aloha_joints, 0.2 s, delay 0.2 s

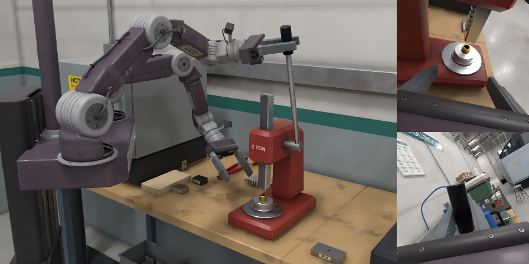R joints -42 44 72 -105 80 -45, 624 -8 619, 84 -52 15, -46 -84 -28, 29. L joints 30 72 89 77 54 -151, 510 206 142, 40 -68 -61, -83 -56 8, 100. Torso joints 889. Camera 255 -1234 723, 8 96 -28, 100 -8 -1
[0.517, 1.265, 1.550, 1.344, 0.948, -2.642, 0.90, -0.741, 0.764, 1.255, -1.835, 1.392, -0.783, 0.27, 0.889]

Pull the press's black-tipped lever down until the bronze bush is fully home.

[0.518, 1.265, 1.550, 1.344, 0.947, -2.642, 0.90, -0.734, 0.615, 1.796, -1.877, 1.577, -0.133, 0.00, 0.889]
